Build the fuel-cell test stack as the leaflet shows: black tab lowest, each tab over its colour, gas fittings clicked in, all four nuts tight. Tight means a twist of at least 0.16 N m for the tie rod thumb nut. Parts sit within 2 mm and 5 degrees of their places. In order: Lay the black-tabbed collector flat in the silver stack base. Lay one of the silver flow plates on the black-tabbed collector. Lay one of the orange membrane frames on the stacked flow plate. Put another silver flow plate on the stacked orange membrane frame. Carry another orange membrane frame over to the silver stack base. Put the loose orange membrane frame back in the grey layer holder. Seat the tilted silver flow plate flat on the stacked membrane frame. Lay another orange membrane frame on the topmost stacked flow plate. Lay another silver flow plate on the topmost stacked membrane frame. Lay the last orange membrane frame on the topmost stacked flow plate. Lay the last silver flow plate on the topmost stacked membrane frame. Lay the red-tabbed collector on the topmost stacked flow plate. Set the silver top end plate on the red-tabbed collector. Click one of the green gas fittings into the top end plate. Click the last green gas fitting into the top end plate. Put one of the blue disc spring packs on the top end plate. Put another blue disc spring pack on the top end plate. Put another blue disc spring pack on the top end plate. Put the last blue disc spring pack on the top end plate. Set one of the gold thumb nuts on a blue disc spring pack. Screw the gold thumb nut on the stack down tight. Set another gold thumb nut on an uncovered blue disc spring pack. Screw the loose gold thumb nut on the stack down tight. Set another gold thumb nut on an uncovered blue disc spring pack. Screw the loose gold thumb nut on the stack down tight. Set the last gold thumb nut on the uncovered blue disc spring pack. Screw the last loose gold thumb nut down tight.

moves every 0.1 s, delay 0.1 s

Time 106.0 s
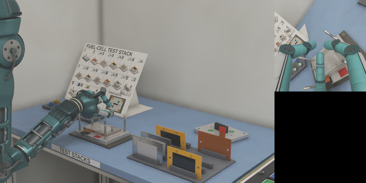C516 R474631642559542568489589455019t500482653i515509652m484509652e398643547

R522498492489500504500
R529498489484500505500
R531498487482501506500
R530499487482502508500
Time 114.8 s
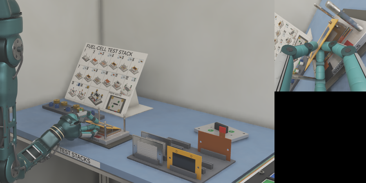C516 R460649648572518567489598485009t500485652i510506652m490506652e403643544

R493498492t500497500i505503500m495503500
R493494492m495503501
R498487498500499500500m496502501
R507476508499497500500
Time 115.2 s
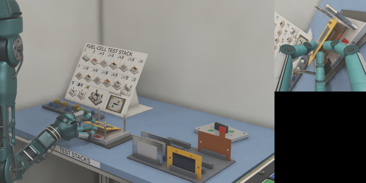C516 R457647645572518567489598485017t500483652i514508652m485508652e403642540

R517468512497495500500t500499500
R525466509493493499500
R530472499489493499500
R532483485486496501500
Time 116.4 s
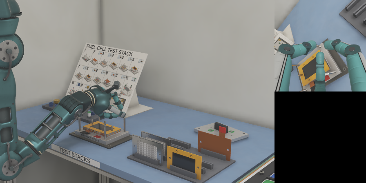C516 R485630634558558556485576437019t500482652i515509652m485509652e403643554

R518499484482500508500
R518498484483501510500
R518498484484502511500
R518499484484504511500
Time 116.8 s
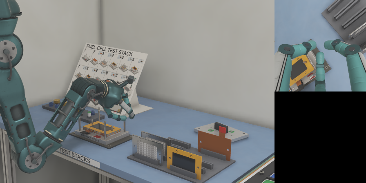C516 R493630626550578538476555420019t500482652i515509652m485509652e418642564

R518499484485505512500
R518498484487506513500
R519498484488507513500
R519498483489508513500
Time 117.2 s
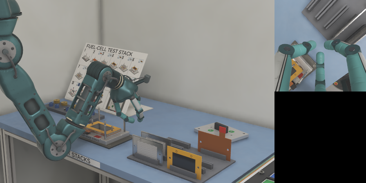C516 R501630619537591517462531413019t500482652i515509652m485509652e436636573

R520498482491509514500
R522499481492511514500
R523501480493512513500
R521505481495510511500
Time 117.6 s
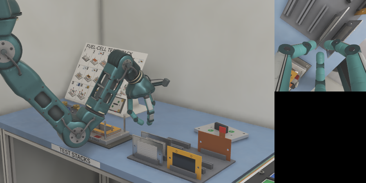C516 R511630609515599497442507419019t500482652i515509652m485509652e454625578

R516512484497507507500
R510513490498505504500
R504507496
R501501499
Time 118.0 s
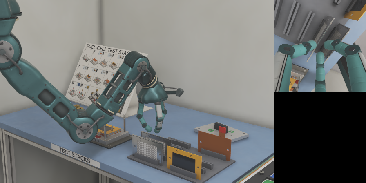C516 R516634604507600493436499423019t500482652i515509652m485509652e457623577

R500500500
hold
R500503500t500501500m501499500
R500510500t500506498i493496497m508495497
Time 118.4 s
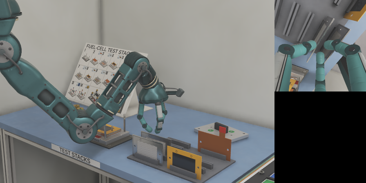C516 R516634604508599493436500423019t500482652i515509652m485509652e457623577

R499514500t500501500i499500500m502499500
R499515500t500506497i492495496m508495495
R500512500t500499501i502501502m497502501
R500506500t500499501
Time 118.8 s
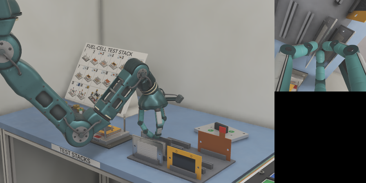C516 R516640604507599493436499423008t500486651i511506650m490506650e454626576

Rm495503503
hold
Rt500504500i496498500m503498500
Rm504498500
Rt500505500
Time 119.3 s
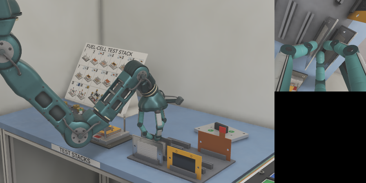C516 R516641604508599493436499423014t500485652i513508653m486508652e454626576

Rt500504500i496497500m504498500
Rt500499500i496497500m504498500
Rt500499500i495497500m501500500
Ri494497499
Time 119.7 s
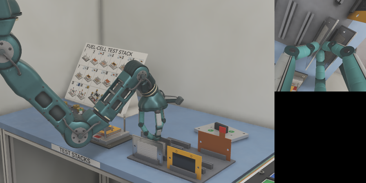C516 R516641604508599493436500423006t500488653i509505653m490506653e454626576

Rt500512495i488493492m512493493
Rt500523488i476486480m525486482
Rt500530480i468481468m533481470
R500494500500500499500
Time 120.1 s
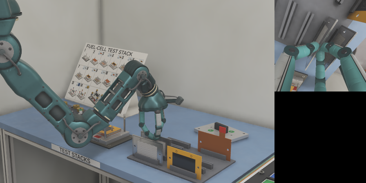C516 R516641604508599493436500423000t500489652i505503652m494503651e454626576

R500481500
R497471503501497496500t500528481i469482470
R491468508503492491500
R485473512504489488500
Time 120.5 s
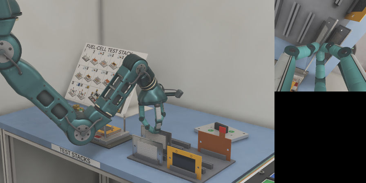C516 R516634605511599494437502422000t500490652i505503651m494503651e456624577

R481483516505488487500
R479492518506489487500
R479496518507489487500
R480498518508490487500
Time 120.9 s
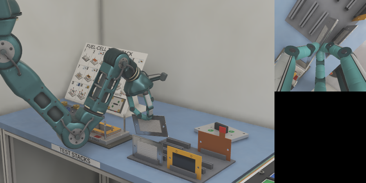C516 R508626611530595505454520414000t500490652i505503651m494503651e449629577

R481499517510491487500
R481500517511492487500
R480500517513493488500
R480499517514494488500
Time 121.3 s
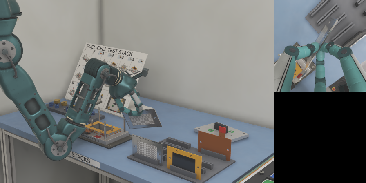C516 R499625621548583527474543413000t500490652i505503651m494503651e431639570

R481499516515496489500
R482500516516497491500
R482500517517498492500
R481500517518499492500
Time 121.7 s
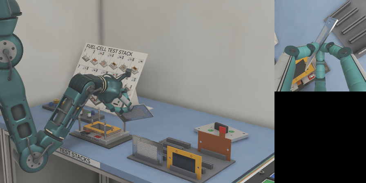C516 R492624627557569545486562423000t500490652i505503651m494503651e417642563

R480500518519499493500
R480499519519500494500
R479498520519500495500
R477499522519500496500
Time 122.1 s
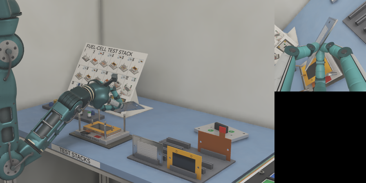C516 R483623636562548562493582443000t500490652i505503651m494503651e402643553

R475499524519501498500
R474500524518500499500
R476505521514501500500
R479510516510502501500
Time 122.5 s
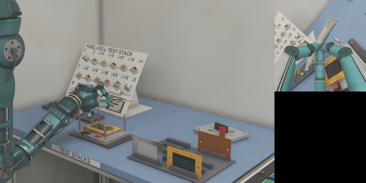C516 R470623647563525573496595470000t500490652i505503651m494503651e399643545

R481512514508503502500
R483523507507505503500
R486539498505509505500
R490541493503508504500
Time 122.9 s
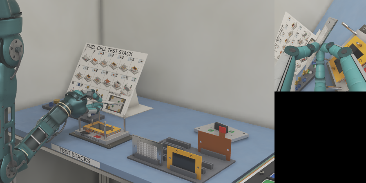C516 R462632651567520571490598482000t500490652i505503651m494503651e402643544

R494533493
R497520496
hold
R500500500
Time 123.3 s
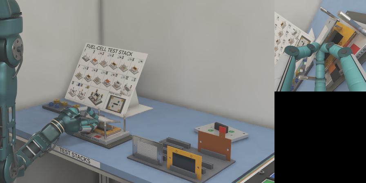C516 R460645648571520568487598484000t500490652i505503651m494503651e403642543

hold
hold
R501503499501500499500
R501507499502500498500
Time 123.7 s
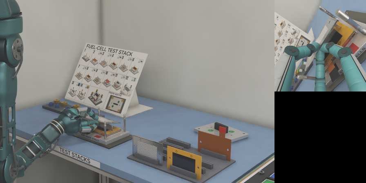C516 R460645648571520568487598485000t500490652i505503651m494503651e403642542

R500509499
R500509500499500501500
R500507500
hold
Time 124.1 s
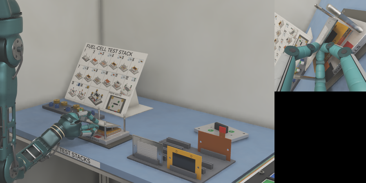C516 R460648648571520568487598485000t500490652i505503651m494503651e403642543

hold
R500500500t500526483i471483473m528484475
Rt500512494i486492490m514492491
Rt500499500i500500501m500500501
Rt500499500i501500500m499500500
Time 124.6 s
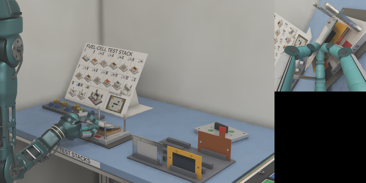C516 R460649648571520568487598485000t500490652i505503652m494503651e403642543

Rt500499499i501501499m499501499
Rt500499499i501501499m499501499
Rt500498499i502501499m498501499
hold
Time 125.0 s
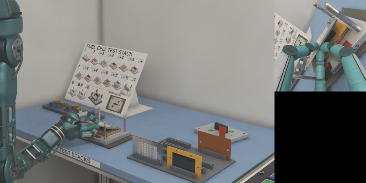C516 R460649648571520568487598485005t500486652i508505652m492505651e403642543

hold
R497500497t500501500
R494500493t500501500i501501500m499501500
R493498491t500497500i506503500m495503501
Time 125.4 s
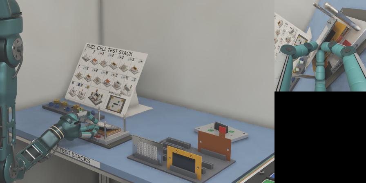C516 R459649647571520568487598485007t500485652i509505651m491505651e403642542

R493496492i506504501
R498488498t500497501m495503502
R505476506500499500500
R512468511499497500500
